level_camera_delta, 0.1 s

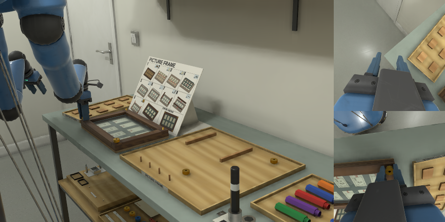R -399 564 1682, 0 100 0, -61 0 79, 23. L -658 489 1897, 16 82 55, 96 0 -28, 46. Base. Camera 1470, -2 31 95, 100 5 0

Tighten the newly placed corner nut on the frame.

R500498500500547500477 L500500500 B500500500
